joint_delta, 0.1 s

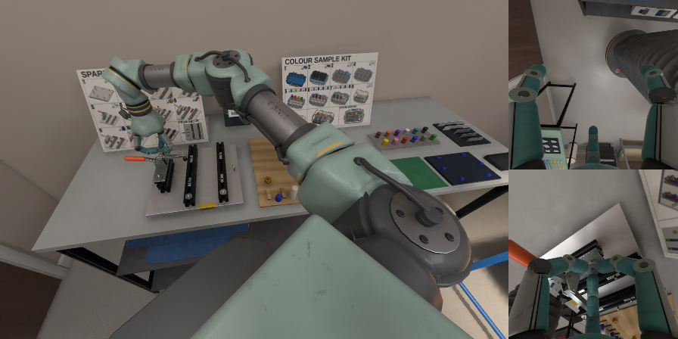R joints 97 16 -106 55 -107 99 -76, 640 -142 106, 0 0 -100, -11 -99 0, 15, tips 0 -16 132, 13 7 133, -13 7 133. L joints -2 127 24 125 -79 100 -80, 307 334 323, 0 0 -100, 0 -100 0, 142, tips 0 82 147, 71 -41 147, -71 -41 147. Torso joints 378. Base. Head -43 49. Camera 83 -51 550, 48 -45 -75, -68 -74 0

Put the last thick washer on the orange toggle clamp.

R500503500505499499502485t500503498i496498497m504497498 B500500500
